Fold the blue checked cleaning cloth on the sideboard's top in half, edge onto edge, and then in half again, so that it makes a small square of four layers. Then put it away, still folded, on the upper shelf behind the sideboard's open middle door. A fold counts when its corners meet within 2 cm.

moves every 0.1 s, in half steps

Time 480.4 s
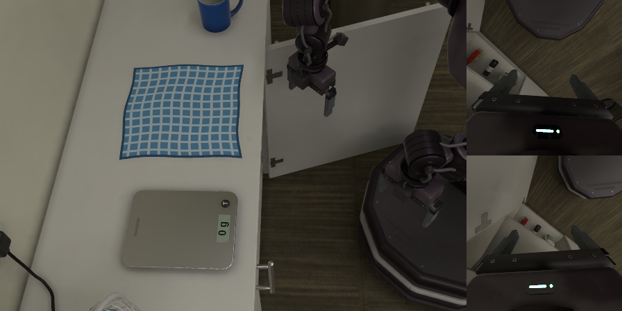C557 R525772464500600500566500425110e545690532 L572778390500600500566500425110e655753377

R503498499 L503498499
R502492501 L503494499
R502480501e500482500 L500480500e497482501
R503464499e498464499 L500464500e497464501
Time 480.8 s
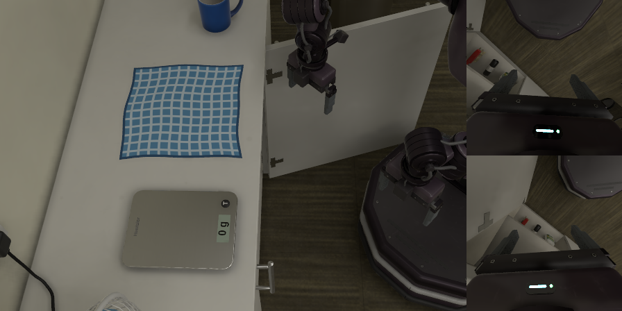C557 R525769464500600500567500425110e546689532 L571774390500600500566500425110e655752377

R501452498e498456499 L502452501e497456501
R503448499e498454499 L504450500e496458500
R503452499e500454500 L503452499e497458501
R502462501e500460500 L503462499e500458500
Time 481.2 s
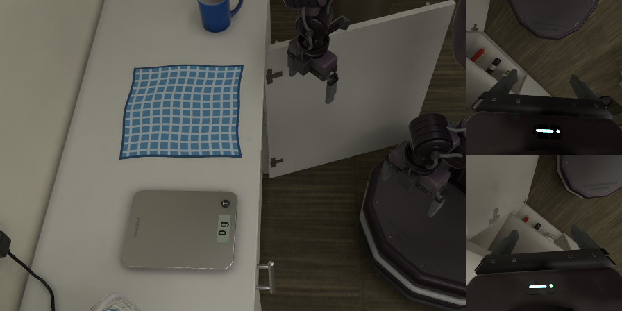C557 R525759464500600500567500425110e545679532 L572764390500600500566500425110e655743377

R500476500e498466499 L502478501e503464502
L502492501
hold
hold
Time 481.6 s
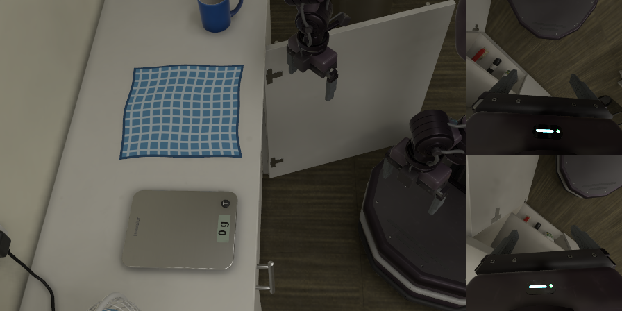C557 R525757464500600500566500425110e545675532 L572763391500600500566500425110e655738377

hold
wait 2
R503498499
R502498497499498502500
R500498493
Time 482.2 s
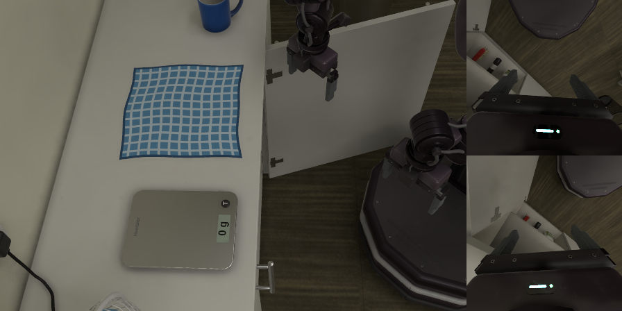C557 R525757463500600500567500426110e545675532 L572762391500600500566500425110e655738377

R499498490497496501500e496506495
R498498485496494500500e496510495
R496496483496494500500e494510494
R496496481497494501500e490510494
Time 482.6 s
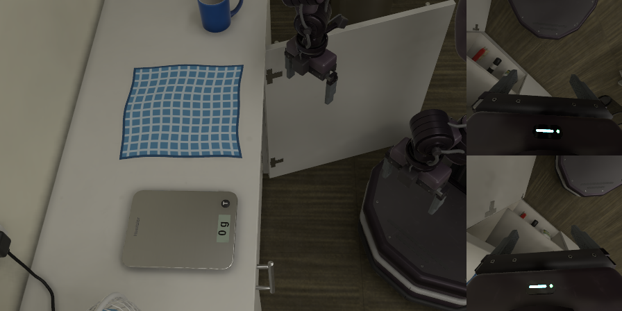C557 R524757460500600497570498429110e544677531 L572762391500600500566500425110e655738377

R495496478494492501500e492512490
R493496474494490501500e490508494
R493494474494490501500e487508490
R490492470493490503500e487510490
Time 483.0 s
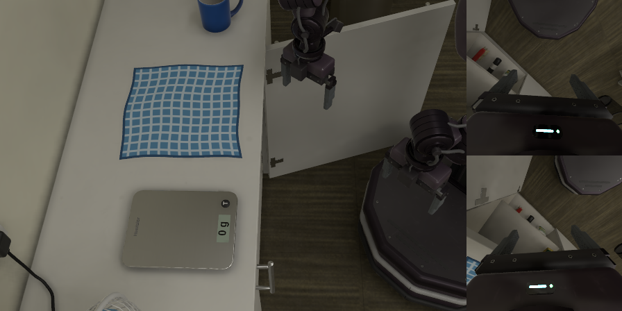C557 R522756454499600493575496434110e542679529 L572762391500600500566500425110e655738377

R489492469493488503500e485510486
R489492469493486503500e485510486
R488490467493486503500e483508485
R486488465492486505500e484508483
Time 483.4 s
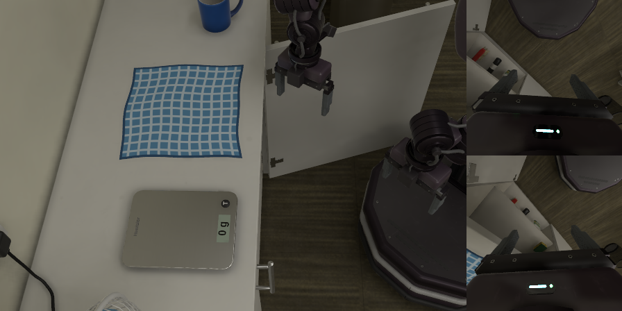C557 R519755447498599488582495442110e538681526 L572762391500600500566500425110e655738377

R483486466494484506500e483508485
R482486468494484506500e482504484
R481482467494484506500e480500483
R481482467496484507500e480502483
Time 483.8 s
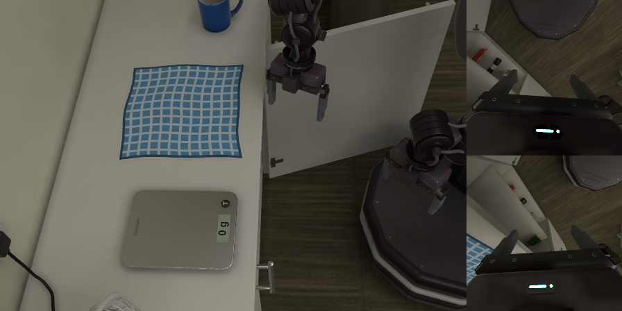C557 R514751440496599484588496453110e534681522 L572762391500600500566500425110e655738377

R480480468495484508500e481496481
R479478470495484508500e483496485
R476478474496484510500e482492484
R474476474498484511500e480490483
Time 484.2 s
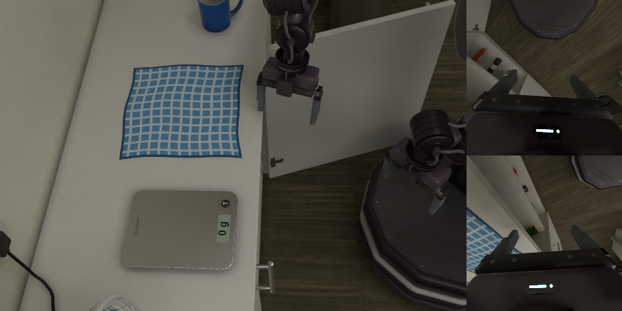C557 R508747434491598480594501465110e530680519 L572762391500600500566500425110e655738377

R474474477498484511500e483492482
R476474478499484509500e484492488
R474474481499486509500e484484488
R473472483498488511500e487484490
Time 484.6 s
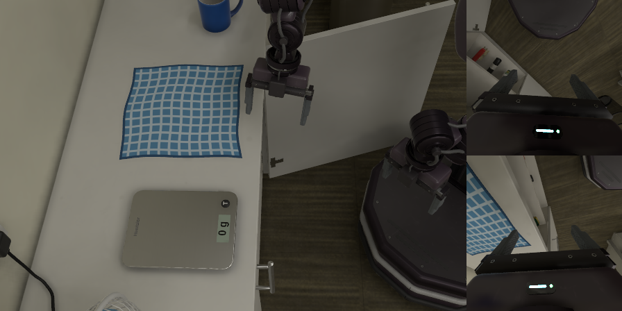C557 R502742429487597478597508475110e526677515 L572762391500600500566500425110e655738377

R473472486498488511500e491488492
R472474488501488510500e487484490
R473474490501488510500e489482491
R475472491500490512500e493484493
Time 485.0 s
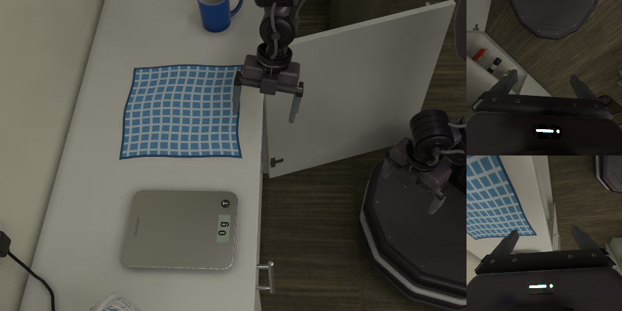C557 R496736426482596477598515485110e524674513 L572762391500600500566500425110e655738377

R476472492501492510500e493488496
R475472494499492509500e496490495
R477476495499492509500e497486498
R479478499502494508500e496486500
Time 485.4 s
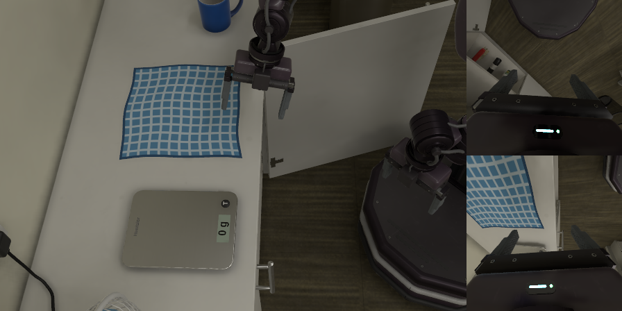C557 R490731425476594476597522490110e523671513 L572763391500600500566500425110e655738377

R482476498502494508500e495488497
R484478499500494507500e498488496
R484480499500496507500e498492499
R486482500500496504500e498492499
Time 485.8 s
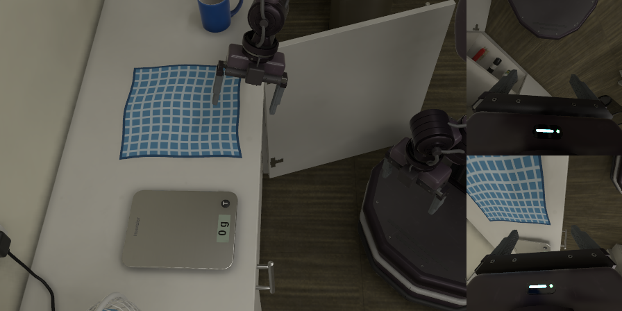C557 R486727425473593475596527494110e522668513 L572762391500600500566500425110e655738377

R490486501500496504500e499494497
R492486502e499498497
R494488501501498503500e498498496
R496492500501498503500e498498499
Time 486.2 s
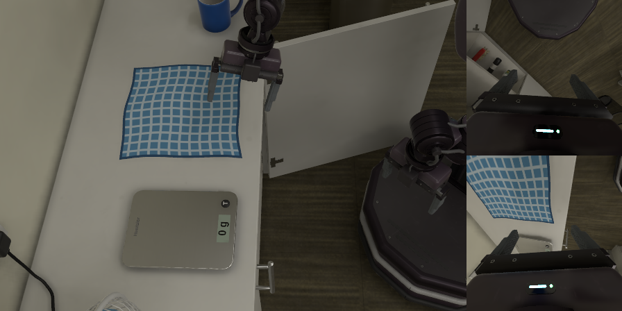C557 R484724425471592475596529496110e522667513 L572762391500600500566500425110e655738377

R498494499e498496499
R500496500
hold
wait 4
R504496500
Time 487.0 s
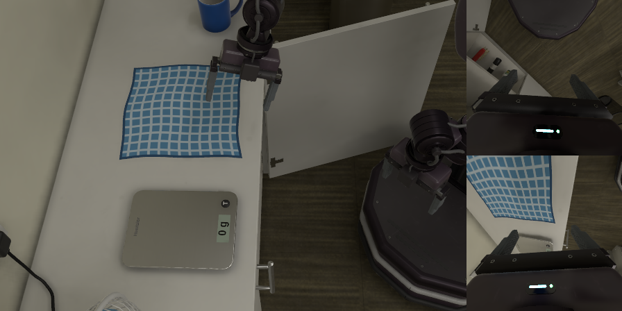C557 R483724425471592475596529496110e522666513 L572762391500600500566500425110e655738377

hold
R504496500
hold
hold
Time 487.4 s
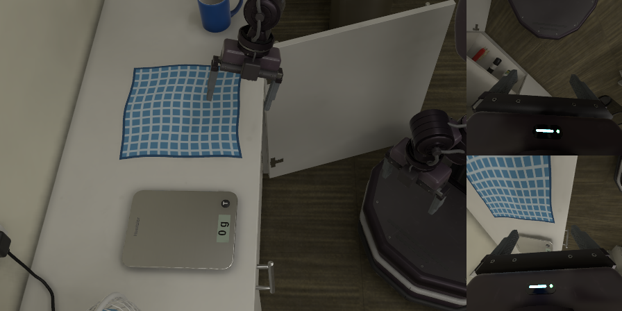C557 R484724426471592475596529496110e522666513 L572762391500600500566500425110e655738377

R495500497502494504495 L498498499499502502497
R485502493505488508484 L491496499498506503491
R477504488505482510500 L487492499495510504500
R470504484508476514472 L483490501495514504483
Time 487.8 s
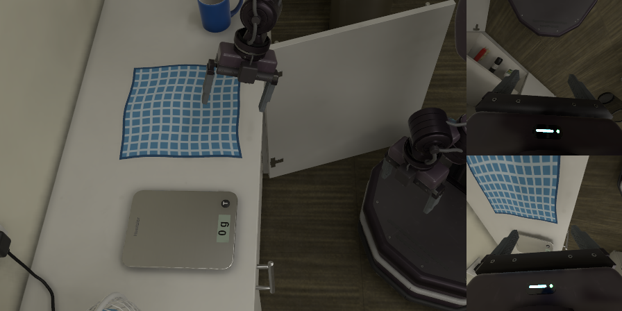C557 R480725424469592475594533505105e521667511 L570762390498600498563499423101e654738376

R466504483508472517500 L478488501494516506500
R462504481508470517479 L474486500491518506491
R462504481510468518500 L472486499491520506500
R459502482510468518488 L472486499491522506491
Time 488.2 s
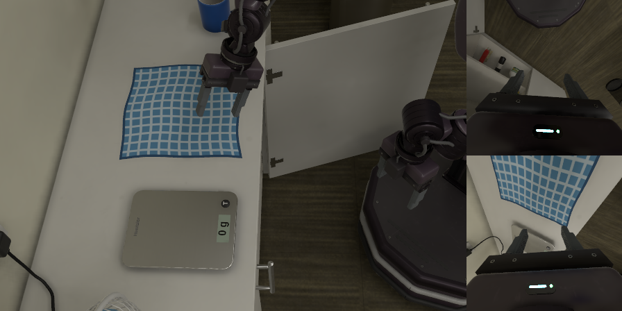C557 R472726420463589474585544529069e519669508 L564759390494600493552497415083e649737375

R462504481508470517500 L471486501490522508500
R462504481508470517487 L469486500492522509491
R462504481510470518500 L469486500493522507500
R461504483510470518488 L471488501491520506493
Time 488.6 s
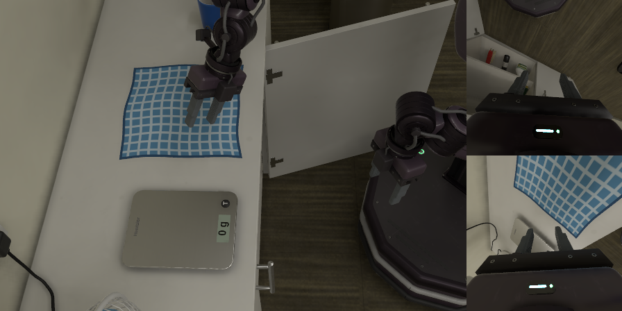C557 R463727416459586471570550551044e518671505 L557756391487598488537494407065e645736373

R460504485510470518500 L471488501490520508500
R462504486508470517490 L473490502492522509495
R464506487510470518500 L477492500493522507500
R463506491513470517500 L481492500491520506496
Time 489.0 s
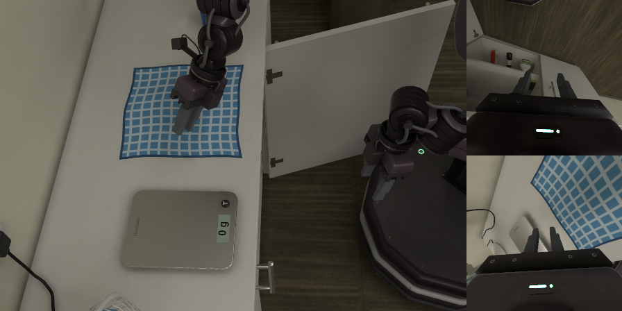C557 R453729413455583467549553569022e516672503 L550754391479597484522489403053e641735371

R464508494516472517500 L481492500490520508500
R464508494520476517500 L480494502492522509495
R464506497522476518500 L480494502493522507500e493502503
R465506499522476518500e489498479 L481494500491520506495e493500503
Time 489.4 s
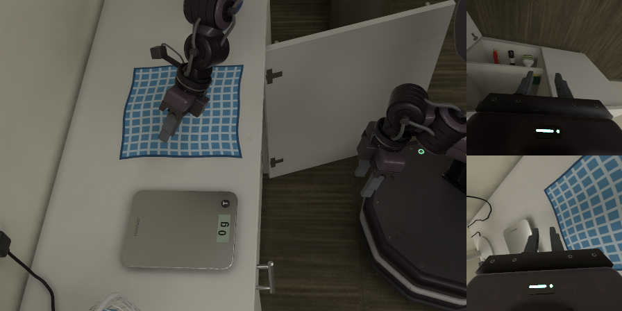C557 R445731412451582470528547584022e514674498 L546753391471594482507483402044e640735370

R466508502522478518500 L480494502490520508500
R464508501521478520500 L480494502490522508496
R465510504522476518500 L481496500493522507500
R463508503522476518500 L481494500493522507495
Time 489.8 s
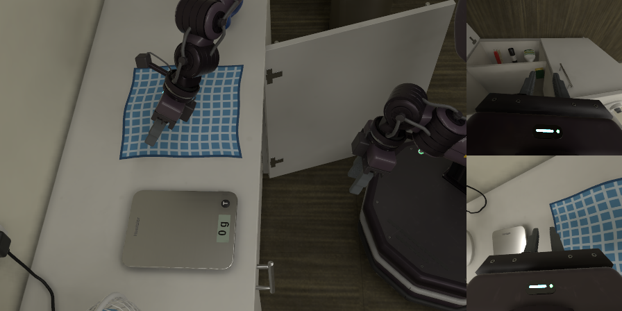C557 R436734412445580474506535594022e513673495 L541752391463591481492477403035e639734368

R463508503522478518500 L480494502490522508500
R465508504522478518500 L480494502490520508496
R466508502522476518500 L480494502493520507500
R466508502522476518500 L482494503493520507497
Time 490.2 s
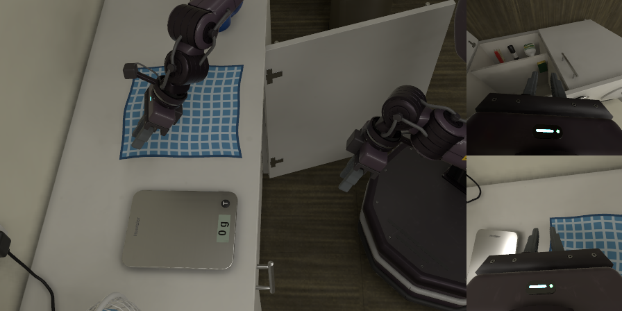C557 R428737413439576477485518597022e512674491 L536751392455588482478470407026e637733365

R467506500520478517500 L486496500494516506500
R470506503518482516500 L488496500495512504500
R477504502513486513500 L492496502495510504500
R487502502509490508500 L494496501496508502500
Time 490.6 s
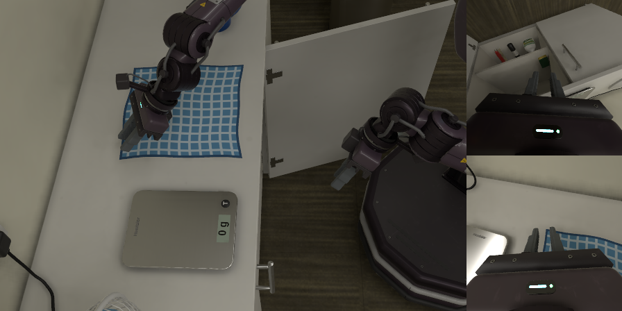C557 R420739413434572478470502595022e511674489 L533751392450585483470465411023e636732363

R496500500 L500498500499504502500
hold
hold
hold
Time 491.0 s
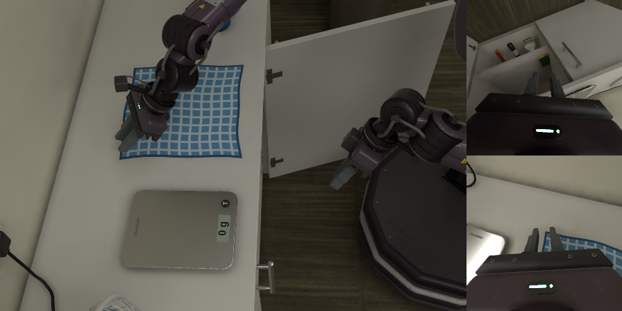C557 R419739413434572478468500595022e511675488 L532750392449585484469464412023e636732363

hold
hold
L503498499
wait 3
L499498502497502501500
L492494505493510503500
L482490510490522505500
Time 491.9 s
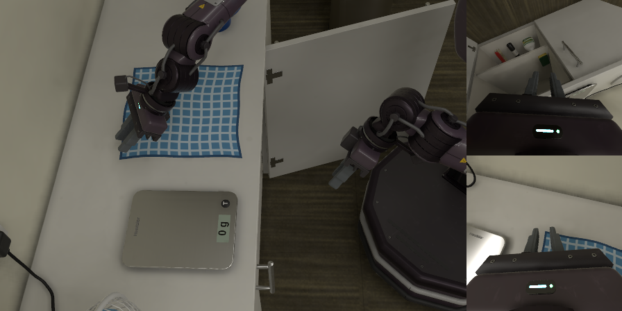C557 R420739413434572478468500595022e511675488 L531750392448584483466462414023e636732362

L473486514484534507500
L464482520478544510500e476488485
L455478526469552511500e470482479
L450476530462560512500e464476475
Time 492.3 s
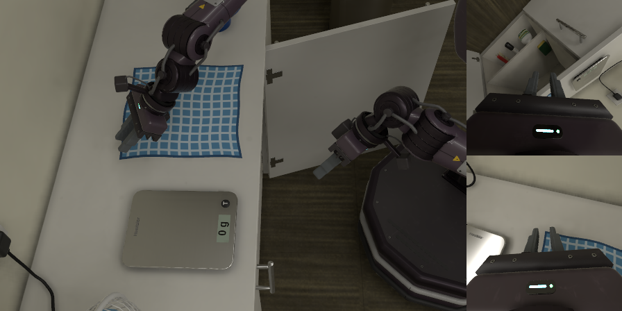C557 R420739413434572478468500595022e511675488 L523747397438578487445446436023e631729358

L449474532457568516500e461470471
L450476535450572516500e461466468
L452478536444576517500e458460469
L453478537440578517500e458456469
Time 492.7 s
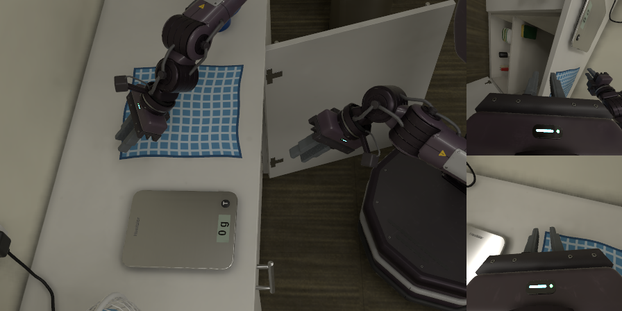C557 R419739413434572478468500595022e511675488 L511742404426567497433426496023e622721351

L457482532437576517500e458454469
L461484528435576518500e460450470
L467490522432574519500e464448471
L472492518433570520500e468446473
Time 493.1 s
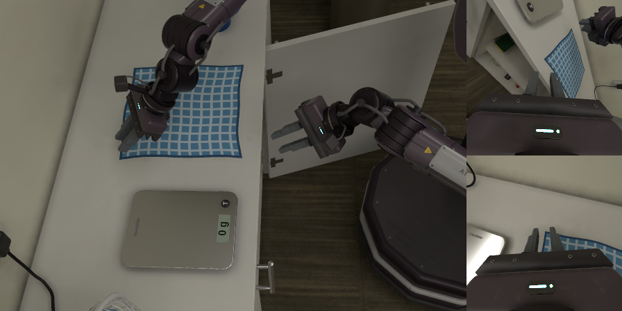C557 R419739413434572478468500595022e511675489 L502739411420559511461435565023e613710345

L476494511437566517500e470448477
L479496503440560517500e474450481
L483498497446554516500e477452484
L487498494453546515500e481456486
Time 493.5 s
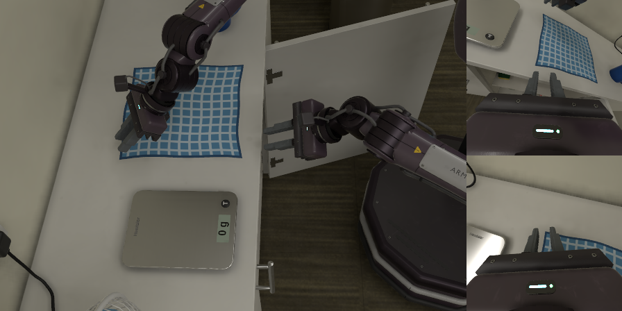C557 R419739413434572478469500595022e511674489 L497739412420556522506471595023e607699340

L491500492459538512500e485464490
L494500491467530508500e487472494
L495498492477522507500
L499498494485514505500
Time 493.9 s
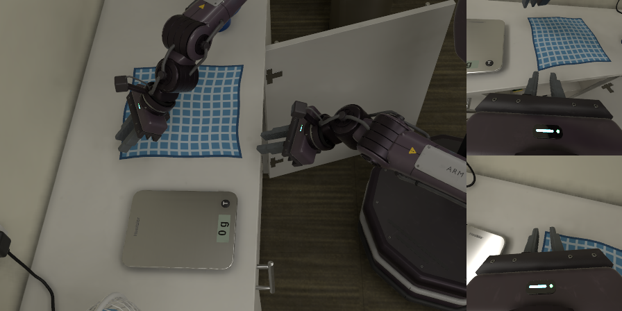C557 R420739413434572478468500595022e511675489 L495739410421556527530497595023e605693338

hold
L503498499
L502498501500500500500
hold
L503498499
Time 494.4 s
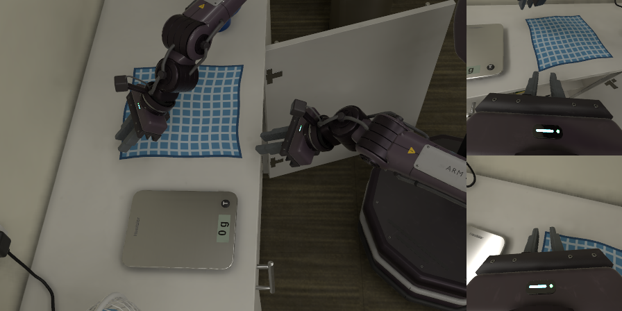C557 R419739413434572478468500595022e511675489 L494739410422556527533500594023e604692338

R500502500 L494500501
R496508502500498500497 L481506507500500500497
R492518505 L464514513
R490524505 L450520516
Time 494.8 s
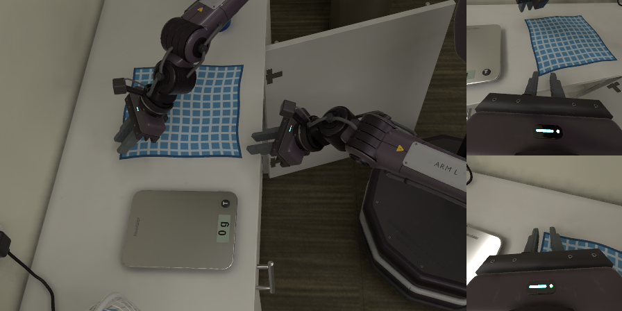C557 R418742414434572478468500595022e511675488 L488741412422556527533500594022e601692341

R491524504 L453520515
R496520502 L462518512
R502516501 L475520506
R503516499 L486520503
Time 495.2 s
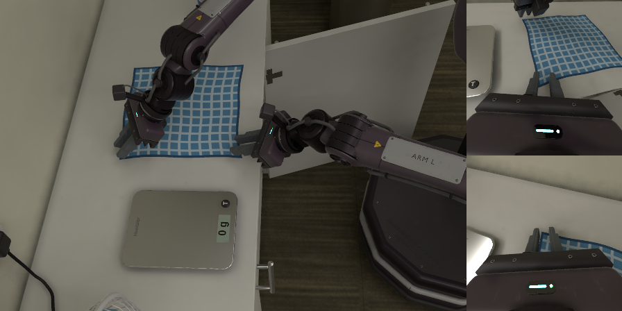C557 R417747414434572477468500595019e511677486 L480747414422556527533500594020e596692350

R503510499 L494514499
hold
hold
hold
hold
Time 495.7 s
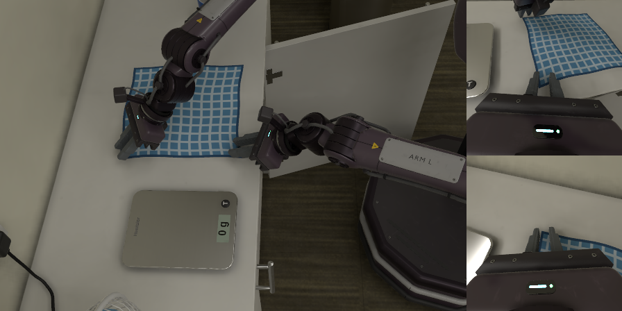C557 R417748414434572477468500595019e511678486 L479748414422556527533500594020e596693352

R502498501 L502500501
R502502501 L502504501501500503500
R504506500 L502508501
R504508500 L501508498
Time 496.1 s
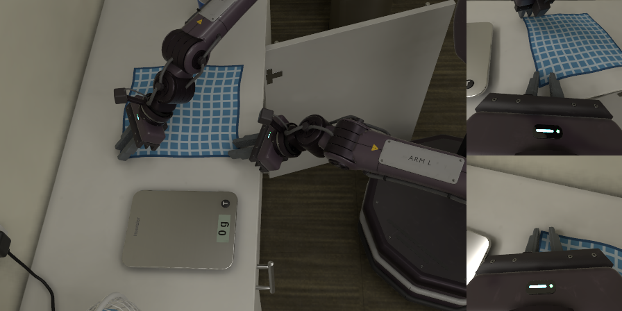C557 R417750414434572478468500595019e511678486 L479749414421555527533500594020e596694352

R503508499 L503508499
R503508499 L504510500
R504512500 L504514500
R503498499 L503498499
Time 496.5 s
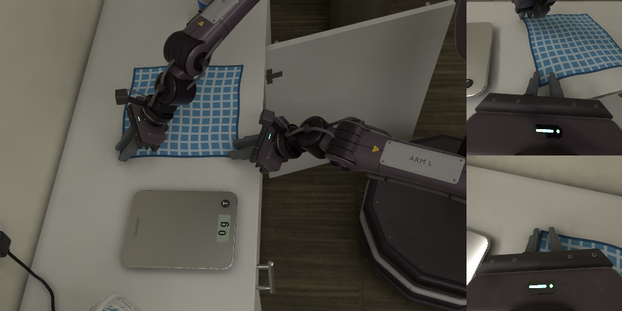C557 R417750414433571477468500595019e511679485 L479750414421554527533500595020e596694353

hold
hold
hold
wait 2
R504502500 L504502500
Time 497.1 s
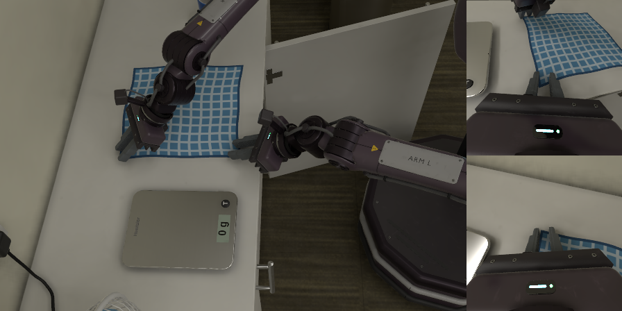C557 R416750414434572477468500595019e511679485 L479750414421555527533500594020e596694353

R503504502501500498490 L504504500500502500490
R503504502501500498490 L504504500500502500490
R503504499500500500490 L503504499501500498490
hold
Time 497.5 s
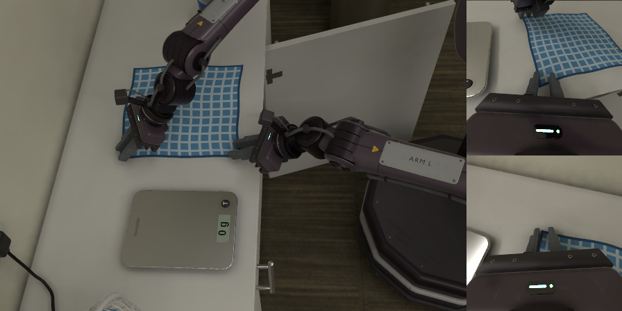C557 R417750414434571477468500595010e511679485 L479750414421555528533500594020e596694353

R502504501501500498491
L503504499498500499500
hold
R503504502500500500495 L503504499498500499495
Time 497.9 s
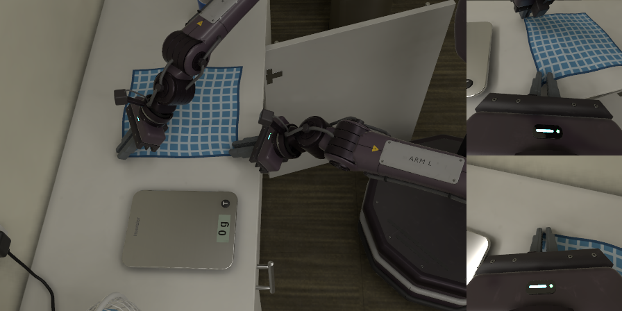C557 R416750414434572478468500595000e511679485 L479750414421555528533500594004e596694353

L503504499499500497495
hold
L503504499500500500500
hold
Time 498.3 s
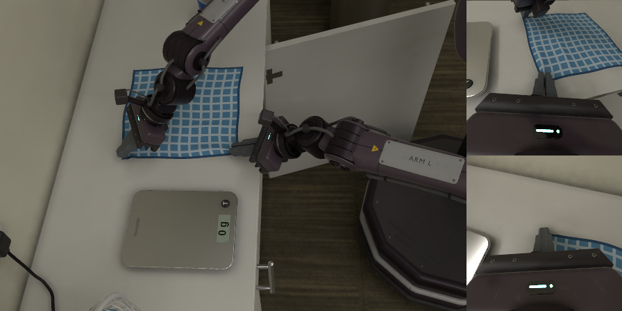C557 R417750414434571477468500595000e511679485 L479750414421555528533500594003e596694353

hold
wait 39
R503500499503500499500
R504496500504500498520
R504492500
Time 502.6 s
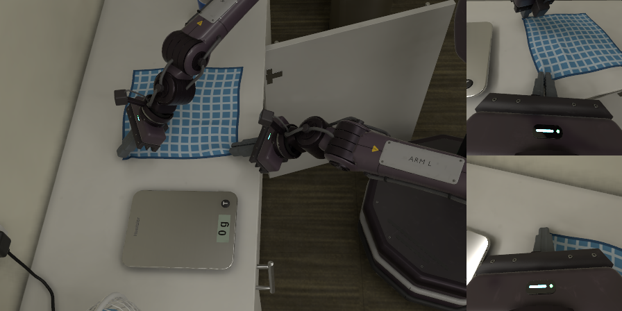C557 R417750414435572478468499595000e511679485 L479750414421555528533500594003e596694352

R503490502
R505492503
hold
R504500500
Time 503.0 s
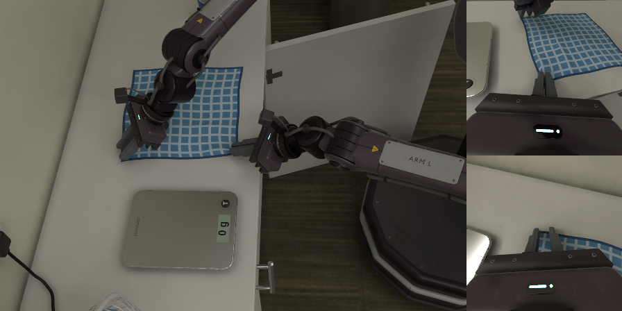C557 R417749415435573478468499595020e511678486 L479750414421555528533500594003e596694352

R503504502
R503508502
R502508501
R503508499
